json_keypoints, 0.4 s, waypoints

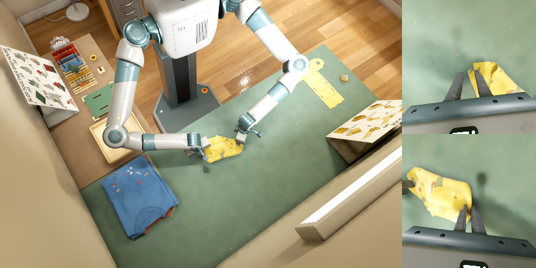R 525 -170 26, 0 18 -98, -2 -98 -18, 12. L 559 58 16, 0 0 -100, 63 -77 0, 35. Base. Camera 897 -388 1452, -31 18 -94, 48 88 1
{"right": {"points": [525.1, -191.0, 144.4, 525.6, -153.9, 29.1, 524.8, -185.8, 23.4]}, "left": {"points": [559.0, 57.8, 136.0, 576.2, 37.0, 15.9, 541.6, 79.1, 16.0]}, "base": [0.0, 0.0, 0.000]}

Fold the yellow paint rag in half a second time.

{"right": {"points": [525.2, -191.2, 144.3, 525.6, -156.9, 28.5, 524.9, -183.2, 23.8]}, "left": {"points": [562.6, 54.2, 136.3, 575.3, 38.6, 16.2, 549.1, 70.6, 16.4]}}
